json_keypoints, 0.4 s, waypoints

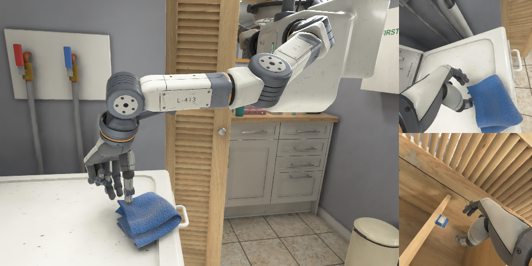R 399 -345 1170, 99 -3 -12, 3 100 -1, 59, tips 15 10 124, 24 84 126, 6 83 125, -10 40 66, -22 39 59. L 533 317 995, -11 17 -98, -52 83 20, 42, tips 15 -18 124, 23 -76 125, 6 -76 125, -10 -40 66, -21 -40 59. Camera 471 789 1256, -19 -95 -26, -98 19 4
{"right": {"points": [279.5, -341.2, 1184.4, 397.3, -384.5, 1170.1, 399.8, -305.8, 1169.6], "thumb": [15.1, 9.7, 124.1], "index": [24.1, 83.6, 125.5], "middle": [6.4, 83.4, 124.9], "ring": [-9.6, 40.4, 65.7], "little": [-21.6, 38.8, 59.4]}, "left": {"points": [545.6, 296.7, 1112.4, 516.5, 342.6, 1001.0, 549.0, 290.8, 988.6], "thumb": [15.0, -18.4, 124.4], "index": [23.5, -75.7, 125.4], "middle": [6.5, -76.0, 125.3], "ring": [-10.0, -40.0, 66.2], "little": [-21.2, -39.5, 59.2]}}

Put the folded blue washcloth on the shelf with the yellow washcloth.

{"right": {"points": [279.8, -341.5, 1184.1, 397.6, -385.0, 1169.8, 400.2, -305.8, 1169.3], "thumb": [15.2, 9.0, 124.5], "index": [24.1, 83.5, 125.5], "middle": [6.4, 83.5, 124.9], "ring": [-9.7, 40.4, 65.5], "little": [-21.3, 38.8, 58.9]}, "left": {"points": [551.5, 298.2, 1136.5, 516.6, 340.0, 1025.1, 555.9, 292.7, 1012.7], "thumb": [14.9, -18.6, 124.4], "index": [23.3, -75.9, 125.0], "middle": [5.8, -76.7, 124.4], "ring": [-10.0, -40.1, 65.6], "little": [-21.7, -39.7, 59.1]}}
